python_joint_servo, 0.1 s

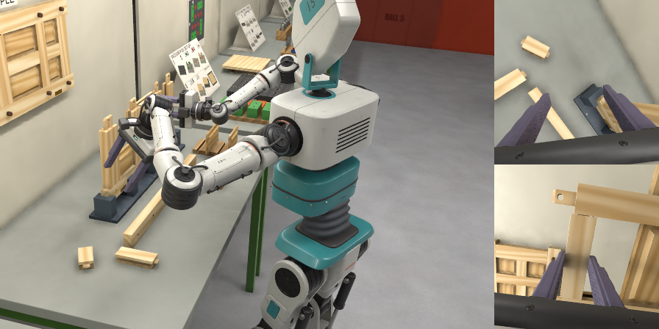R joints 102 -2 -123 80 -6 -51 39, 674 159 285, 87 49 0, 0 0 -100, 39. L joints 141 96 -123 126 70 -95 -58, 401 487 215, 39 28 -87, 91 2 42, 92. Torso joints 397. Base. Camera -750 1237 939, 59 -67 -45, -73 -68 6
right.servo_j([1.787, -0.033, -2.141, 1.402, -0.110, -0.893, 0.679])
right.gripper.move(0.039)
left.servo_j([2.454, 1.680, -2.141, 2.202, 1.220, -1.654, -1.010])
left.gripper.move(0.092)
torso.move(0.397)
base.move(0.000, 0.000, 0.000)

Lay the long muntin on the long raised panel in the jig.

right.servo_j([1.714, -0.051, -2.170, 1.365, -0.183, -0.919, 0.721])
right.gripper.move(0.000)
left.servo_j([2.456, 1.680, -2.139, 2.202, 1.222, -1.657, -1.010])
torso.move(0.396)
